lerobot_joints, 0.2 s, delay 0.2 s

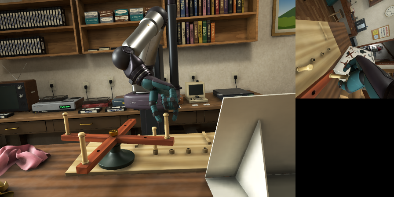R joints -40 42 -39 86 -102 -71 27, 577 264 165, 43 21 -88, -45 89 0, 18, tips 15 24 125, 15 70 126, 6 43 74, -10 41 65, -21 39 59. Torso joints 725. Base. Camera 1166 421 348, -92 -34 -19, -33 94 -7
{"j1.pos": -39.7, "j2.pos": 42.4, "j3.pos": -38.8, "j4.pos": 85.6, "j5.pos": -102.4, "j6.pos": -70.6, "j7.pos": 27.3, "grip.pos": 19, "thumb_x.pos": 15.3, "thumb_y.pos": 23.7, "thumb_z.pos": 124.7, "index_x.pos": 15.2, "index_y.pos": 69.8, "index_z.pos": 125.6, "middle_x.pos": 6.0, "middle_y.pos": 43.4, "middle_z.pos": 74.2, "ring_x.pos": -10.0, "ring_y.pos": 41.1, "ring_z.pos": 65.2, "little_x.pos": -21.4, "little_y.pos": 38.8, "little_z.pos": 59.3, "t1.pos": 725.3, "forward.pos": 0.0, "left.pos": 0.0, "turn_left.pos": 0.0}

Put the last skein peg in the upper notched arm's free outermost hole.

{"j1.pos": -40.8, "j2.pos": 35.3, "j3.pos": -39.9, "j4.pos": 103.2, "j5.pos": -99.0, "j6.pos": -66.6, "j7.pos": 13.5, "grip.pos": 18, "thumb_x.pos": 15.4, "thumb_y.pos": 23.6, "thumb_z.pos": 124.7, "index_x.pos": 14.8, "index_y.pos": 70.2, "index_z.pos": 125.5, "middle_x.pos": 5.7, "middle_y.pos": 43.9, "middle_z.pos": 74.7, "ring_x.pos": -10.0, "ring_y.pos": 40.3, "ring_z.pos": 65.4, "little_x.pos": -21.2, "little_y.pos": 38.8, "little_z.pos": 59.3, "t1.pos": 725.5, "forward.pos": -0.1, "left.pos": 0.2, "turn_left.pos": 0.0}
